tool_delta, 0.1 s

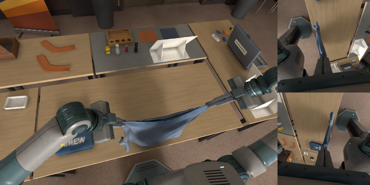R 373 600 293, -52 86 0, 23 14 -96, 3. L -23 601 195, 46 86 24, -24 -14 96, 3. Base. Camera 1253, 6 86 50, 100 -7 0

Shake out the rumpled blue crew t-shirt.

R500500500500500500497 L500500500500500500501 B500500500
